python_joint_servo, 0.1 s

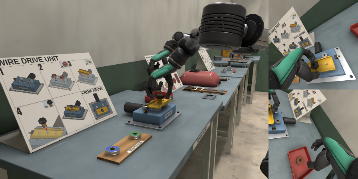R joints 97 19 -80 54 92 -61 -15, 680 -37 139, 0 0 -100, 67 74 0, 46, tips 15 16 125, 24 78 126, 6 77 126, -10 41 66, -21 39 59. L joints 118 57 -112 118 60 -77 90, 523 213 101, 0 -2 -100, -91 -41 1, 45, tips 15 -17 124, 24 -77 125, 7 -77 125, -10 -41 66, -21 -39 59. Torso joints 228. Base. Camera 57 1016 319, 58 -79 -20, -80 -59 0
right.servo_j([1.697, 0.329, -1.390, 0.951, 1.606, -1.071, -0.254])
right.gripper.move(0.046)
right.move_thumb(0.015, 0.016, 0.125)
right.move_index(0.024, 0.078, 0.126)
right.move_middle(0.006, 0.077, 0.126)
right.move_ring(-0.010, 0.041, 0.066)
right.move_little(-0.021, 0.039, 0.059)
left.servo_j([2.060, 0.988, -1.948, 2.058, 1.051, -1.353, 1.576])
left.gripper.move(0.045)
left.move_thumb(0.015, -0.017, 0.124)
left.move_index(0.024, -0.077, 0.125)
left.move_middle(0.007, -0.077, 0.125)
left.move_ring(-0.010, -0.041, 0.066)
left.move_little(-0.021, -0.039, 0.059)
torso.move(0.228)
base.move(0.000, 0.000, 0.000)

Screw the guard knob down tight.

right.servo_j([1.682, 0.323, -1.393, 0.939, 1.607, -1.062, -0.263])
right.gripper.move(0.047)
left.servo_j([2.010, 0.790, -1.927, 1.914, 1.141, -1.653, 2.024])
left.gripper.move(0.044)
left.move_index(0.024, -0.076, 0.125)
left.move_little(-0.022, -0.039, 0.059)
torso.move(0.233)
